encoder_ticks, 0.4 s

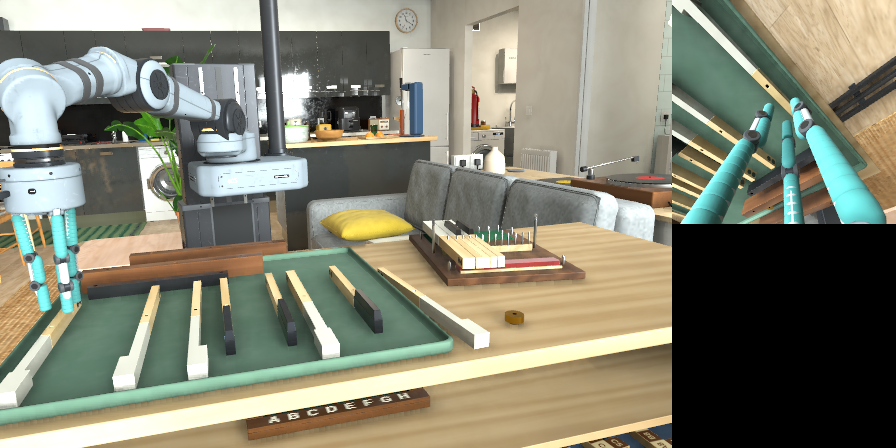R joints 21 19 69 35 -27 91 123, 601 -389 53, 0 0 -100, -17 -98 0, 31. Torso joints 720. Base. Camera 1410 -299 303, -89 40 -21, 41 91 -4
2291,2262,2832,2441,1741,3087,3445,31,720,0,0,2048

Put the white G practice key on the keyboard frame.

2286,2267,2851,2438,1750,3065,3453,31,720,0,0,2048
